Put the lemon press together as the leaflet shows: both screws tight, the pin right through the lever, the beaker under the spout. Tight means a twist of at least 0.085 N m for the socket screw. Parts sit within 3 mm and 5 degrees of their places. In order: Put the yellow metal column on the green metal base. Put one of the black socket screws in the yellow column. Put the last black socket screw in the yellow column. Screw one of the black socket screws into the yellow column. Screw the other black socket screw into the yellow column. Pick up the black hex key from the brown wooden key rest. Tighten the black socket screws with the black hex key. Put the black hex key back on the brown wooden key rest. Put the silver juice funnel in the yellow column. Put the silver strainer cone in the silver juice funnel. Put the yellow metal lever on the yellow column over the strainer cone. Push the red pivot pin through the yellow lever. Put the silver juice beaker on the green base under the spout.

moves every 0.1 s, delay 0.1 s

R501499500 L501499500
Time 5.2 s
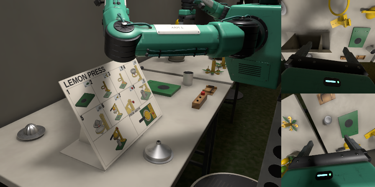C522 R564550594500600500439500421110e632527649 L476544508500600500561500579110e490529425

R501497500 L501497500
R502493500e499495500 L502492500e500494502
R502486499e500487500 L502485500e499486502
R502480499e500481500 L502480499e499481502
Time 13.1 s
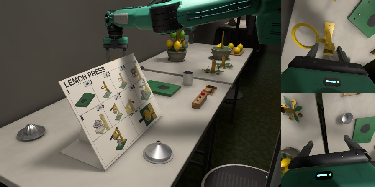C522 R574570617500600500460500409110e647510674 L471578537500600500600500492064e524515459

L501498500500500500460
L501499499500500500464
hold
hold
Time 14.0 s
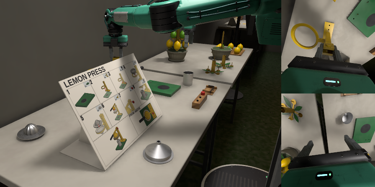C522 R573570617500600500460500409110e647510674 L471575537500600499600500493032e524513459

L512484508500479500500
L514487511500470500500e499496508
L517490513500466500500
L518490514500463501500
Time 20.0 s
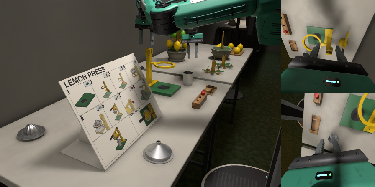C522 R573581577508598481401511513028e627527661 L507558560500600500419500558054e525518472

R500509466498535490500 L489485440500520500500e500491448
R500508467499535490500 L490486440499520500500e503491449
R500508467499536489500 L489486438499521499500e507492447
R500507469500535488500 L489487439499524499500e510491449
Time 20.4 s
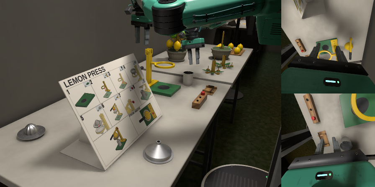C522 R573585562511596474426525562028e621535654 L502552534499600500440499580054e525514447

R501507470500534488500 L490487439500526500500e513491451
R501508470500534488500 L493488445500524500500e514492457
R502509471500535487500 L494489451499520500500e514491463
R502509473501535486500 L496492464499512500500
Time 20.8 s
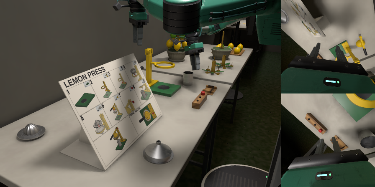C522 R573589548514594467472535589028e616543645 L498547508500600501473499596054e531510425

R501509475501535485500 L497494475499505500500
R501508477501533485500 L499497488
R502507478501534485500 L501498496
R502507479502533485500 L502499500500500500500
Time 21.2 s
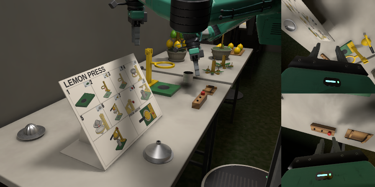C522 R573593537517591461529533590028e615552637 L496545498500600500481500598054e536507416

R501509478502533483500
R501509478502533482500
R502510479503532483500
R503512481503528485500
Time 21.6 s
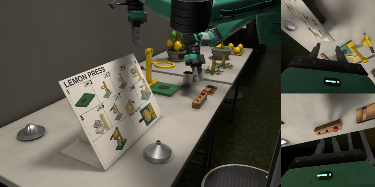C522 R574597527519588456576516563028e615559629 L496545498500600500481500598054e536507415

R503514483502523487500
R503514487501515492500
R503514493501506497500
R503509497500502499500
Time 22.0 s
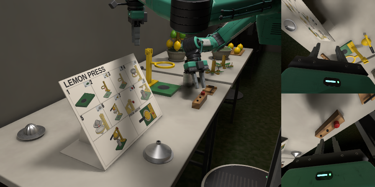C522 R574604520520586453592500539028e617566622 L496545498500600500481500598054e536507415

hold
hold
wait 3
R501499501 L502498502
hold
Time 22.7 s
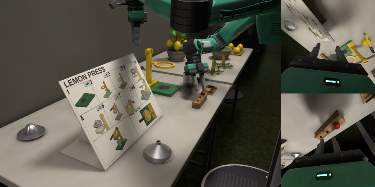C522 R575605520520586452592500538028e618567621 L496545498500600500481500598054e536507416

hold
hold
R502505501
R503511501
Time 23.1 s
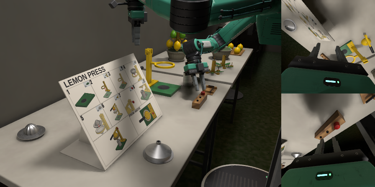C522 R575605520520586452592500538028e618567621 L496545499500600500481500598054e536507416

R503515500
R503515498
R503513498
R502509498
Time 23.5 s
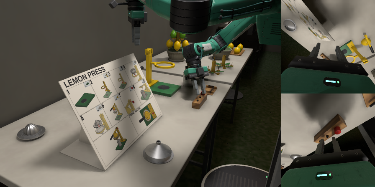C522 R575611520520586452592500538028e620569621 L496545499500600500481500598054e536507416

R501504499
hold
R501500501500500501473
hold
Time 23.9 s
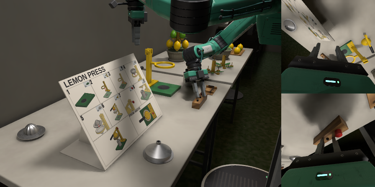C522 R576614519520586452592500538028e621569620 L496545499500600500481500598054e536507416

hold
hold
hold
hold
R502490500 L509505501500505499500
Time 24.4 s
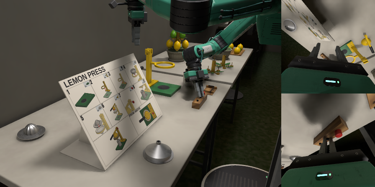C522 R575614519519586452592500538009e621569620 L496545499500600500481500598054e536507416

R502479502501500499500 L517511502501512498474
R498471510502504496500 L523516503502522497500
R493468520503508491500 L526518504503531496500
R488466532506513485500 L527519504504536496500
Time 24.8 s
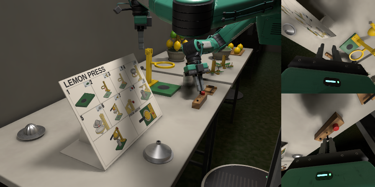C522 R575605522521586453594496534009e619567622 L504551499504600502506498600028e537510414

R484465540508517481500 L526520504505538496500
R480465544509519478500 L528522503506539495500e505507494
R479465544509519477500 L530522504507539496500e505507494
R477467546508518479500 L532522505508538496500e505510495
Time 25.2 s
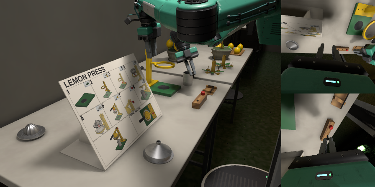C522 R566590539534583457593465507009e614559628 L515561501513599505559488580028e539513411

R475469549506515481500e484464520 L534525507509538496500e505512498
R474474550504512484500e480451524 L535525507510538497500
R471478551503509487500e481447522 L536525506511538497500
R467484550501505490500e480451512 L538526505512538497500
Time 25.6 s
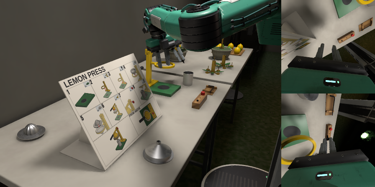C522 R554577561547576455579441484009e607544636 L530572504522597509592476531028e542518409

R465490546499500495500e479461500 L537527504513537498500
R465499542496494500500e478472489 L536528504514537498500
R467508535493488505500 L534526504515536498500
R472517527492483510500 L534525505516536498500
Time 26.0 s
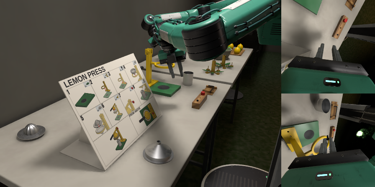C522 R538575580553571453576436489009e598526637 L545584506532594514592473471028e545524407

R479523518491481513500 L533524505517535499500
R483527511490478516500 L533525505518535499500
R485529506490476518500 L530524505518533500500
R486529502490474520500 L526521505516528500500
